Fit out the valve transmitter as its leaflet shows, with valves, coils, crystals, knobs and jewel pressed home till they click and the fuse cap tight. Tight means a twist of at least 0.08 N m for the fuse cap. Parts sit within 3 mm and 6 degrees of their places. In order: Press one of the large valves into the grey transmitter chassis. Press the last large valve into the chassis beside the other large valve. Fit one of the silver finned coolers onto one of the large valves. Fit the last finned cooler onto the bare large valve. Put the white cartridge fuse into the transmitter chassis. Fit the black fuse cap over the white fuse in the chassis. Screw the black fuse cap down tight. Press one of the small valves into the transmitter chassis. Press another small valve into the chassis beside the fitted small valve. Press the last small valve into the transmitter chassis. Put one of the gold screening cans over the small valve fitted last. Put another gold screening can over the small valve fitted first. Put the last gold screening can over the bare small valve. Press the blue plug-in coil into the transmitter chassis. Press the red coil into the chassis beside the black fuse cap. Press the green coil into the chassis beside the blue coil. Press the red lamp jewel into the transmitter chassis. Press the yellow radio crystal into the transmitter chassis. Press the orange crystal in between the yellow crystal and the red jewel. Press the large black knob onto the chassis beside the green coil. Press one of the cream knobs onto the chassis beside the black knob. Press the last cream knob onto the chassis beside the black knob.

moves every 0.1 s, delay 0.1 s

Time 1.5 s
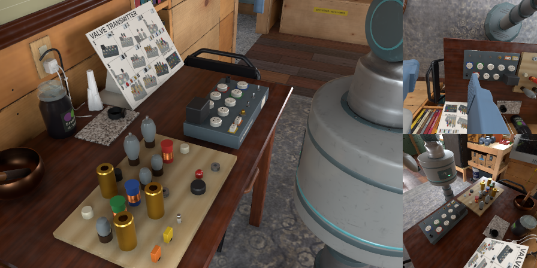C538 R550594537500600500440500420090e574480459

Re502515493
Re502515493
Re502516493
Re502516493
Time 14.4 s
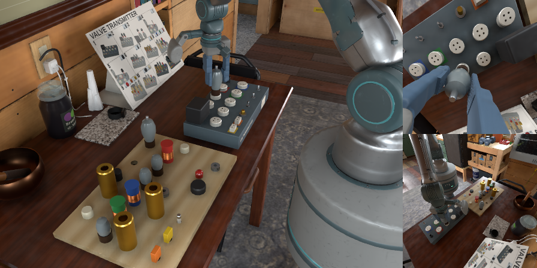C538 R511650519500600500406500465042e551523459

R498501498500500500508
hold
R500500498
hold
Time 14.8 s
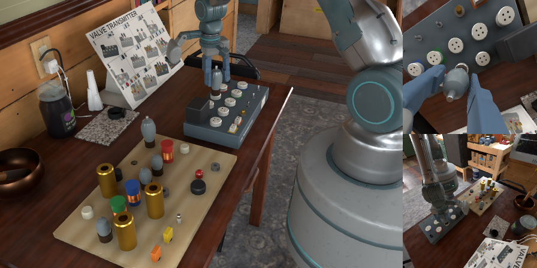C538 R510650519500600500406500465050e551524459

hold
R500498499
R501486498
R500471497
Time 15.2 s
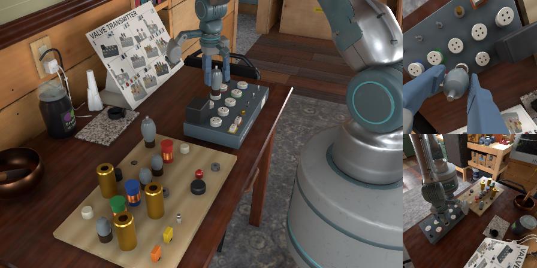C538 R510648518500600500406500465050e551522458

R494457491500502500500
R485455482500504500500
R471470469500507500500
R460490458499509500505
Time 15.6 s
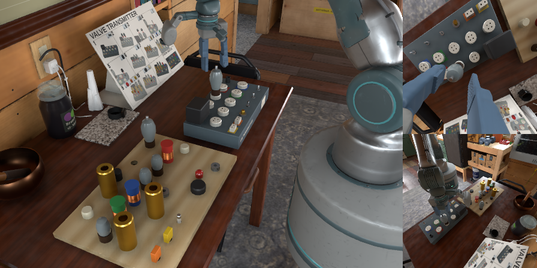C538 R504631512500600501405500470050e552514449

R453505452499510500500
R452510451500511500500
R453512450500511500500
R453514449500511501497
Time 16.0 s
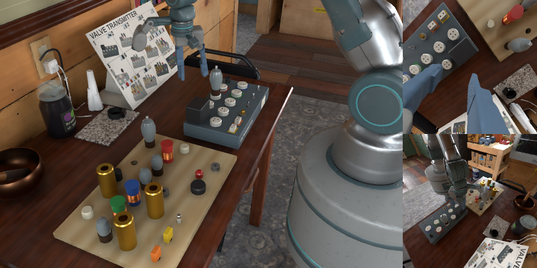C538 R484634492501600501401501486055e542515441

R453514450500511501500
R453515451500510501500
R456517453499510501500
R461519457499509501500
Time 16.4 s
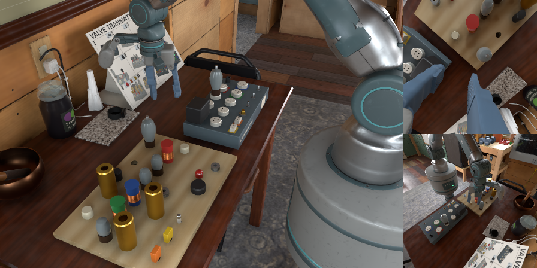C538 R465640473501600501400501501052e530520433

R473522469500507501500
R485523482500504501500
R495516493
hold
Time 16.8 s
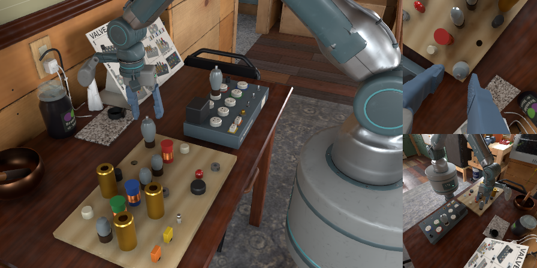C538 R457649463501600501400501508052e523526430

hold
R501500501
R501501501
R502504501
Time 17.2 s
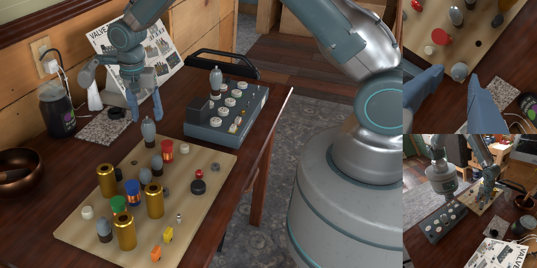C538 R456649464500600500400500508052e523526430

R503509500
R503521500
R502530499
R501528499
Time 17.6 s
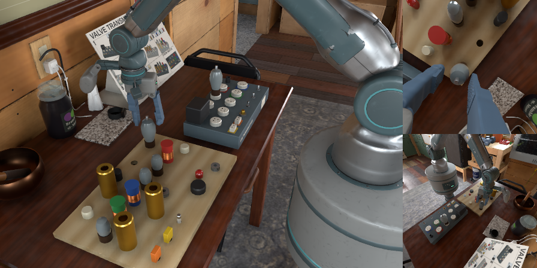C538 R457656464500600500400500508052e521529432

R500519499
R501509499
R503505499
hold
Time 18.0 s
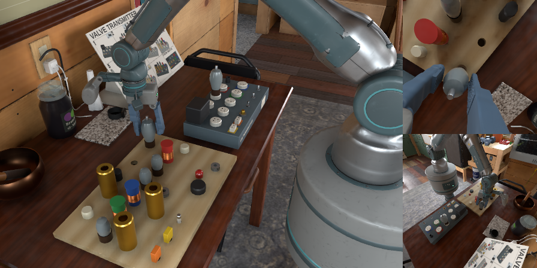C538 R457661463500600500400500508052e519532433

hold
hold
R501501500500500500460
R501501500500500500460
R501500500500500500460
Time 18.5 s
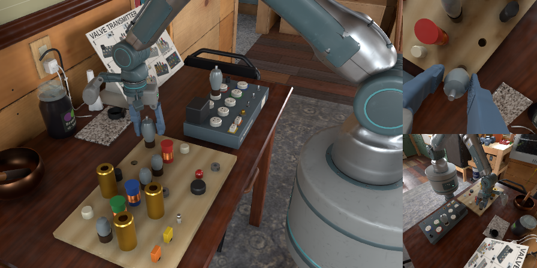C538 R457662463500600500400500508044e519532433

R501500500500500500490
R501497500500500500490
R501493499500500500490
R500488499
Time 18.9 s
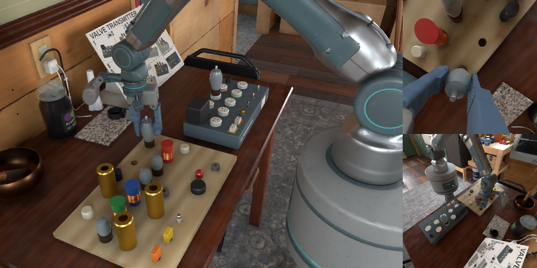C538 R457661463500600500400500508042e520531432

R500485500
R500486501
R501492501
hold
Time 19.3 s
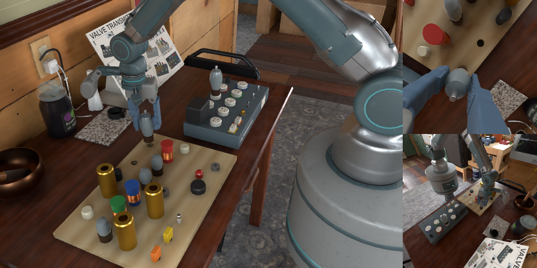C538 R457655463500600500400500508042e521529432

hold
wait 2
R502500500
R502500501
R502500501
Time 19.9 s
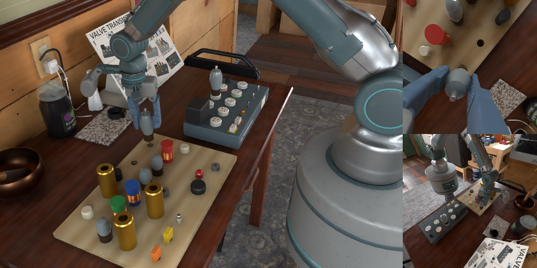C538 R457655464500600500400500508042e521529432

hold
hold
R501487500
R503473501
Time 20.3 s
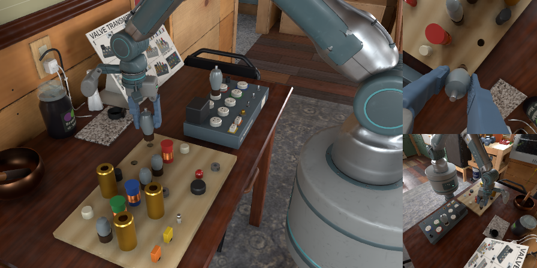C538 R457654464500600500400500508042e522528431

R509460507
R518458514
R528463526
R537473536
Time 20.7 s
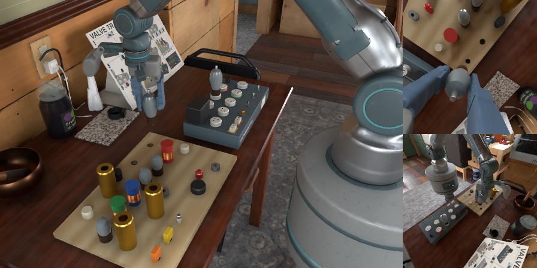C538 R463638469500600501400500508042e531518431

R542483540500500500500
R544489540
R545492539
R545495540
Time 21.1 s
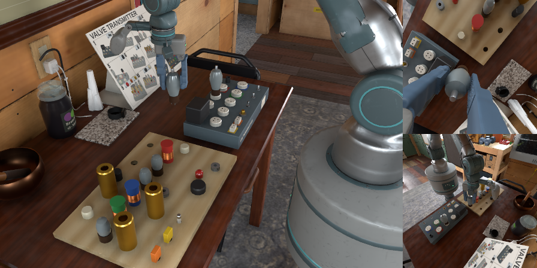C538 R481632486499600500400499507042e542513437

R545498541
R544503540
R538515534500500500500
R530528526
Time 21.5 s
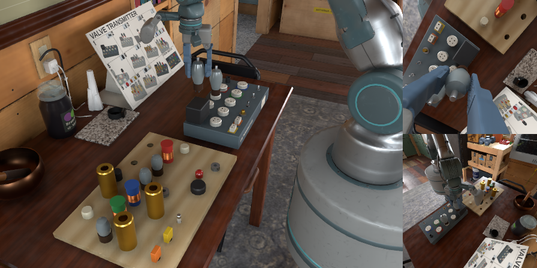C538 R499633502499600500400499508042e550513445

R518535514
R507532504
R501520498
hold
